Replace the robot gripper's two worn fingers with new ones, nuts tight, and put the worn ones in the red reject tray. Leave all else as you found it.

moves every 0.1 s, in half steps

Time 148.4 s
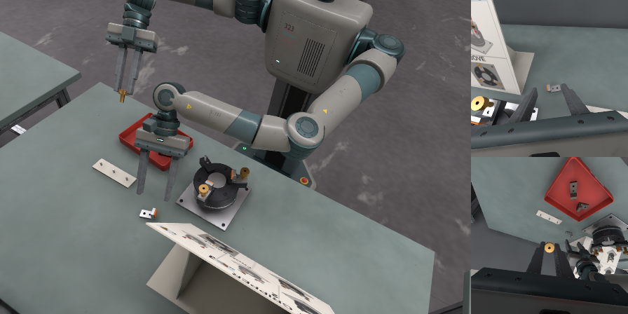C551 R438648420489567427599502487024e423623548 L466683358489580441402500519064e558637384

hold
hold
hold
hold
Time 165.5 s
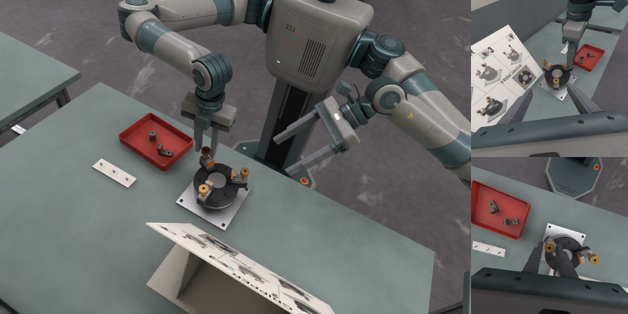C551 R499668389500600500597500475033e447612456 L546645372429569485478499598090e670630362

R499498504500378500500
R499498504500422500500
hold
hold
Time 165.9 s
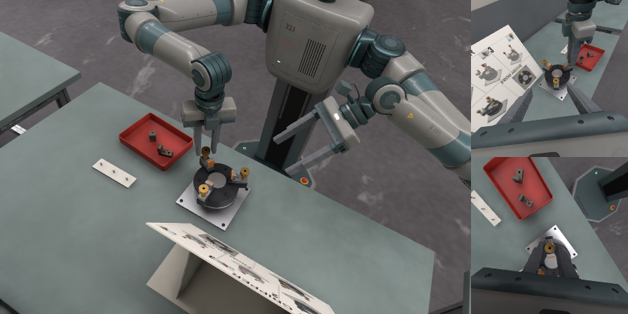C551 R499668389500600500596500528033e446613456 L546645372429569485478499598090e670630362

R501498503500496500467
hold
hold
hold
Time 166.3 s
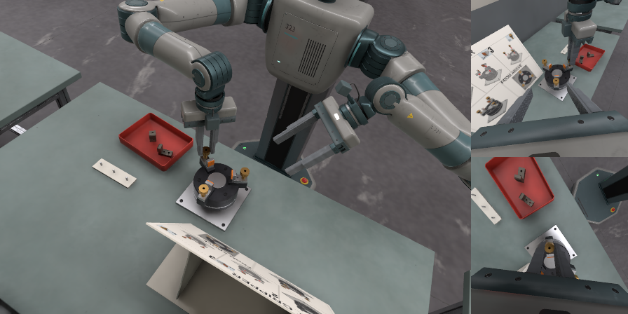C551 R499668389500600500596500529023e447613456 L546645372429569485478499598090e670630362

R499498502500526500500
R499498502500570500500
R499498502500610500500
R499498502500634500500
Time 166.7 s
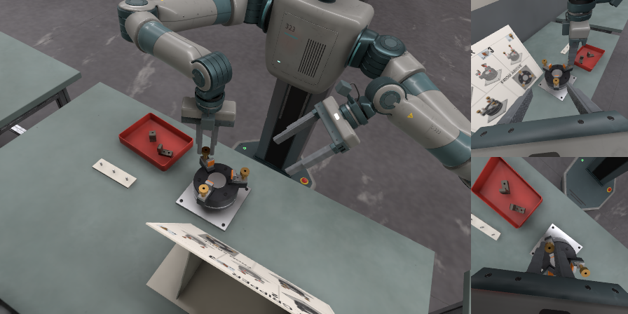C551 R499668389500600500600500490023e447612456 L546645372429569485478499598090e670630362

R499498502500644500500
R499498502500648500500
R499498502500648500500e502484501
R499500502500648500500
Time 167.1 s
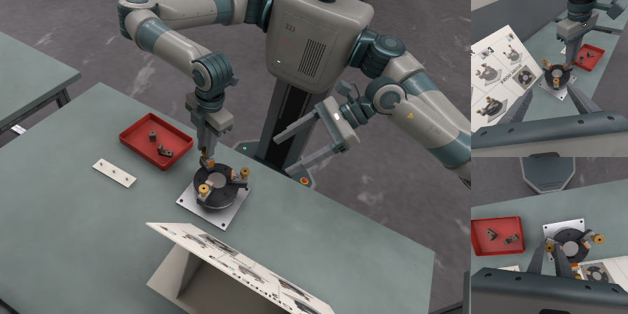C551 R499668389500600500560500420023e447611456 L546645372429569485478499598090e670630362

R499500502500648500500
R499500502500648500500
R499500502500648500500
R499500502500648500500
